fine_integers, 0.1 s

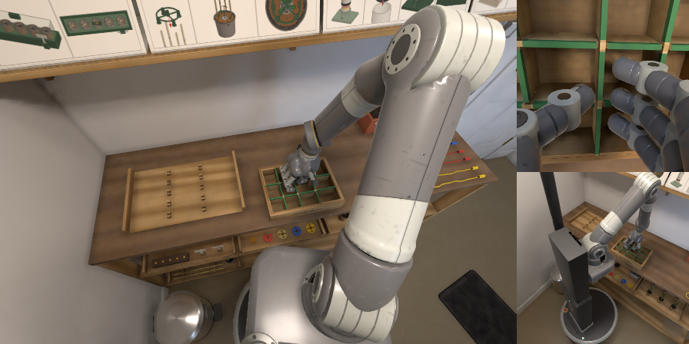R 481 58 79, -3 11 -99, -29 95 12, 14, tips 0 -20 176, 30 17 178, 0 17 178, -30 17 178. Base. Head 5 58. Camera 9 163 885, 53 5 -85, 9 -100 0
48118,5784,7948,4619,-30885,-1798,1426,0,-2038,17625,3034,1710,17831,0,1718,17788,-3034,1725,17824,0,0,0,876,10119

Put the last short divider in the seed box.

48108,5735,8098,4617,-30878,-1802,1476,0,-2074,17608,3034,1723,17827,0,1732,17783,-3034,1826,17820,-5,1,5,901,10119
